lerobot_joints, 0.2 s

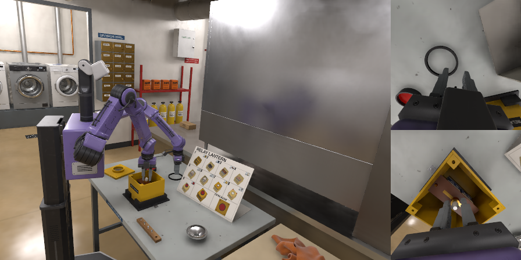R joints 153 -14 34 121 -1 -33 159, 354 -30 125, 0 0 -100, 96 -26 0, 26. L joints 115 9 27 77 -24 -57 39, 576 147 65, 0 0 -100, -16 -99 0, 36. Torso joints 743. Base. Camera 148 -1345 809, 33 90 -28, 95 -32 8
{"right_j1.pos": 152.7, "right_j2.pos": -14.4, "right_j3.pos": 34.4, "right_j4.pos": 121.4, "right_j5.pos": -0.7, "right_j6.pos": -33.0, "right_j7.pos": 158.5, "right_grip.pos": 28, "left_j1.pos": 115.2, "left_j2.pos": 8.6, "left_j3.pos": 27.1, "left_j4.pos": 77.0, "left_j5.pos": -23.6, "left_j6.pos": -56.6, "left_j7.pos": 38.6, "left_grip.pos": 38, "t1.pos": 743.2, "forward.pos": 0.0, "left.pos": 0.0, "turn_left.pos": 0.0}

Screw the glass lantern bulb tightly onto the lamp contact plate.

{"right_j1.pos": 150.1, "right_j2.pos": -10.3, "right_j3.pos": 35.9, "right_j4.pos": 121.8, "right_j5.pos": -10.8, "right_j6.pos": -34.1, "right_j7.pos": 143.7, "right_grip.pos": 28, "left_j1.pos": 115.3, "left_j2.pos": 8.5, "left_j3.pos": 27.1, "left_j4.pos": 77.1, "left_j5.pos": -23.6, "left_j6.pos": -56.6, "left_j7.pos": 38.6, "left_grip.pos": 38, "t1.pos": 742.6, "forward.pos": -0.1, "left.pos": 0.0, "turn_left.pos": 0.0}
